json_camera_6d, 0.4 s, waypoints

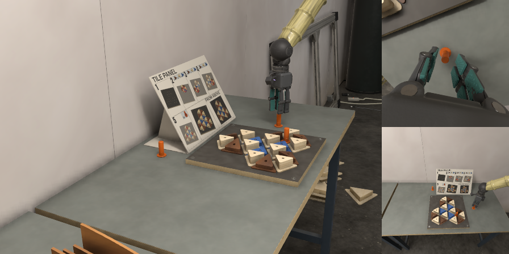R 354 -79 1732, 3 94 34, -45 -29 84, 40. Base. Camera 625, -3 -94 -35
{"arm": {"position": [0.354, -0.079, 1.732], "rotation": [-0.891, 0.183, -0.415, -0.453, -0.292, 0.843], "gripper": 0.040}, "base": [0.000, 0.000, 0.000]}

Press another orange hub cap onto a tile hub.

{"arm": {"position": [0.355, -0.054, 1.743], "rotation": [-0.891, 0.184, -0.415, -0.453, -0.292, 0.842], "gripper": 0.040}, "base": [0.000, 0.000, 0.000]}
